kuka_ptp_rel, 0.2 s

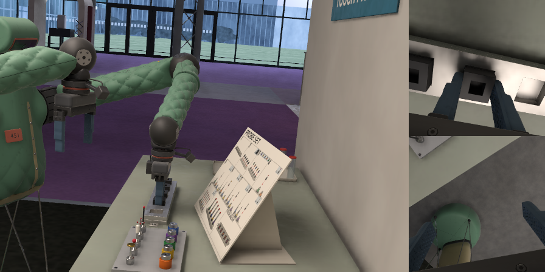R joints 116 69 -90 120 -70 105 -127, 599 -374 1094, 0 0 -100, 0 -100 0, 110. L joints 113 22 -114 108 106 -70 96, 690 -45 879, 0 0 -100, 31 -95 0, 35. Torso joints 513. Base. Camera 1300 -1466 1375, -32 93 -19, 94 34 8

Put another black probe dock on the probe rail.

L: PTP_REL {A1 -0.01, A2 0.01, A3 0.01, A4 -0.04, A5 -0.05, A6 0.01, A7 -0.03}
L: GRIP(45.9)
